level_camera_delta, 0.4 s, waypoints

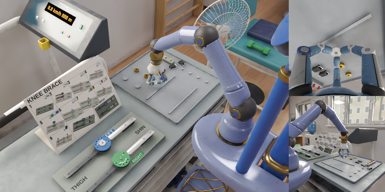R 70 1098 1166, -1 100 0, -98 -1 20, 23, tips 0 -21 132, 16 9 132, -17 9 132. Base. Camera 1138, 1 72 69, 100 -1 0

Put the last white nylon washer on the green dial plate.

R472475384500507500485t500503498i497499499m502496498 B500500500
